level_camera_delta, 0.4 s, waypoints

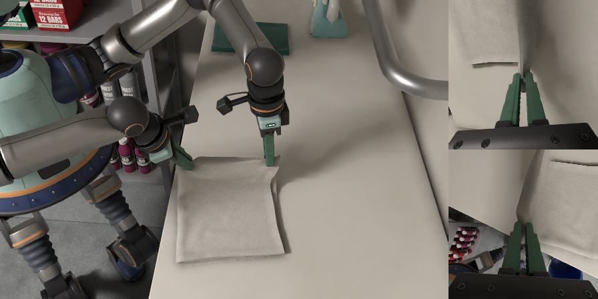R -77 669 568, 35 88 32, 23 25 -94, 6. L 97 673 583, 11 99 -7, -10 8 99, 8. Camera 1692, 0 74 67, 100 0 0

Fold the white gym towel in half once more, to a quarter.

R499507477500508504499 L501507491495502499497
